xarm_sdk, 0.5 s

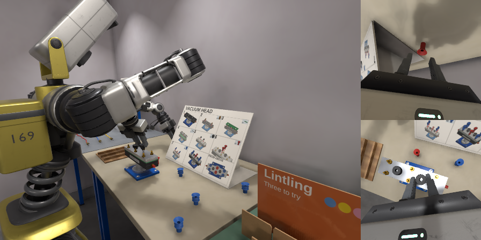R 334 23 146, 47 18 -87, 36 -93 0, 26. L 645 136 65, 24 -44 -87, 87 49 -1, 44. Base. Camera -137 -681 405, 70 69 -20, 70 -71 -5
right.set_servo_cartesian([333.6, 23.1, 146.1, -179.8, -29.9, 20.8])
right.set_gripper_position(200)
left.set_servo_cartesian([644.8, 136.4, 64.6, -179.4, 29.9, 119.8])
left.set_gripper_position(339)
base.move(0.0, 0.0, 0.0)

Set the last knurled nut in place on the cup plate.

right.set_servo_cartesian([334.0, 23.3, 145.4, -179.8, -29.9, 20.8])
right.set_gripper_position(0)
left.set_servo_cartesian([648.3, 132.9, 56.6, -180.0, 30.1, 120.0])
base.move(-0.1, 0.1, 0.0)
